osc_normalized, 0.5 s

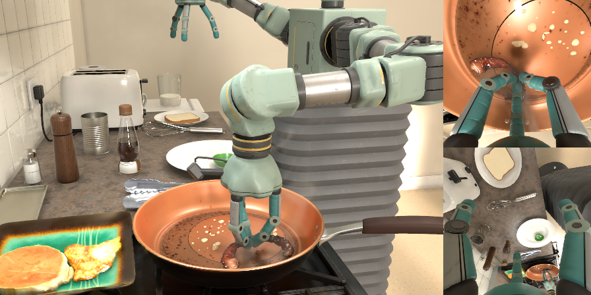R 401 -191 320, 0 0 -100, -64 77 0, 142, tips 0 -82 147, 71 41 147, -71 41 147. L 389 590 47, 0 0 -100, 22 -97 0, 1, tips 0 12 146, 6 -4 146, -5 -4 146. Camera 537 1202 414, -16 -94 -32, -99 16 0

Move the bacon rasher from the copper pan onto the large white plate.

[0.000, 0.000, 0.000, 0.000, 0.000, 0.000, -1.00, 0.000, 0.000, 0.000, 0.000, 0.000, 0.000, 0.000, 0.000, 0.000, -0.009, -0.114, 0.401, 0.000, 0.000, 0.000, 1.00, 0.000, 0.000, 0.000, 0.000, 0.000, 0.000, 0.000, 0.000, 0.000]
